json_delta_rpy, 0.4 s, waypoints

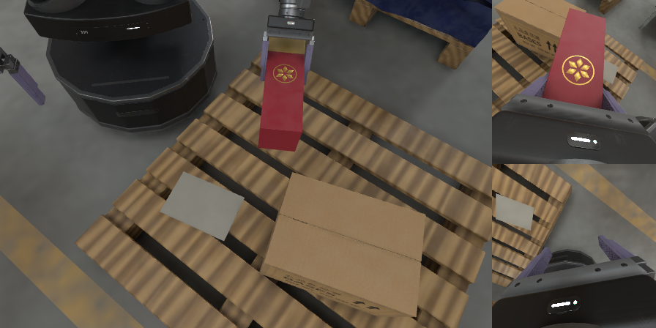R 489 -162 523, 0 0 -100, 0 -100 0, 110. L 426 449 429, 66 -18 -73, -26 -97 0, 95. Camera 962 255 1050, -44 8 -90, 15 99 2

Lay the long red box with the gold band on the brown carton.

{"right": {"position": {"x": 0.0, "y": 0.1, "z": 0.0}, "rotation": {"roll": 0.1, "pitch": -0.1, "yaw": 0.0}}, "left": {"position": {"x": 64.1, "y": 11.5, "z": 31.3}, "rotation": {"roll": 0.2, "pitch": -0.5, "yaw": 5.7}, "grip": 0.84}}
